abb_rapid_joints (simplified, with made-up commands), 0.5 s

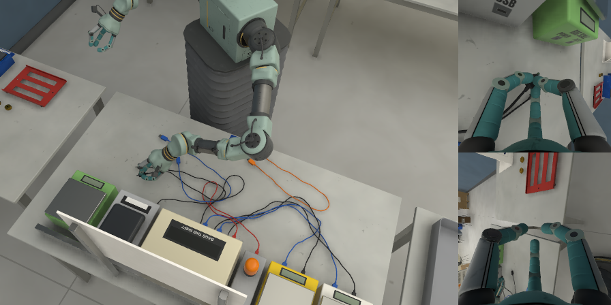R joints -64 110 45 135 47 -67 -73, 503 -335 223, 74 0 -67, -67 0 -74, 27, tips 0 -21 146, 19 11 147, -18 11 147. L joints 65 53 -94 103 41 -43 -111, 596 240 69, 66 -25 -70, 66 -25 71, 4, tips 0 5 144, 11 -5 145, -12 -5 145. Torso joints 436. Base. Camera 745 966 1369, -32 -41 -85, -83 55 5
T_ROB_R: MoveAbsJ [-63.8,110.3,44.6,135.2,47.1,-66.7,-72.9], v10, fine, tool0;
T_ROB_R: g_MoveTo 26.9;
T_ROB_R: Set_thumb [0.0,-21.4,146.3];
T_ROB_R: Set_index [18.6,10.8,146.8];
T_ROB_R: Set_middle [-18.4,10.9,146.8];
T_ROB_L: MoveAbsJ [65.2,53.5,-93.7,103.0,40.8,-43.2,-110.9], v10, fine, tool0;
T_ROB_L: g_MoveTo 3.9;
T_ROB_L: Set_thumb [0.0,5.0,143.8];
T_ROB_L: Set_index [11.3,-4.5,145.3];
T_ROB_L: Set_middle [-11.7,-4.9,145.2];
Set_torso [436.3];
Set_base [0.0,0.0,0.0];

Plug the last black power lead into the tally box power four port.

T_ROB_R: MoveAbsJ [-63.8,110.4,44.6,135.1,47.1,-66.7,-72.9], v10, fine, tool0;
T_ROB_L: MoveAbsJ [54.4,61.5,-84.8,114.8,30.4,-66.3,-80.0], v200, fine, tool0;
T_ROB_L: g_MoveTo 1.5;
T_ROB_L: Set_thumb [0.0,-1.9,139.8];
T_ROB_L: Set_index [-11.8,2.3,130.3];
T_ROB_L: Set_middle [12.2,2.1,130.2];
Set_base [0.1,-0.2,0.0];
